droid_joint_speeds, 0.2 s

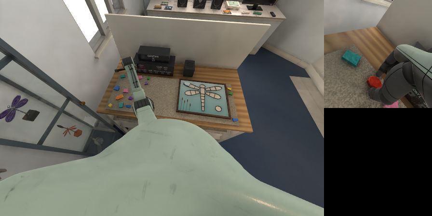R joints -27 43 59 -6 -65 10, 765 351 29, 0 0 -100, 95 31 0, 19, tips 19 30 148, 20 84 150, 8 53 90, -14 48 79. Torso joints 565. Camera 94 7 747, 47 5 -88, 12 -99 0

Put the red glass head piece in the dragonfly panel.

[0.00, 0.00, -0.02, 0.00, 0.02, 0.00, 0.94, 0.000, 0.028, 0.000, 0.006, -0.035, 0.000, 0.000, 0.000, 0.000, 0.000, 0.000, 0.000, 0.000]
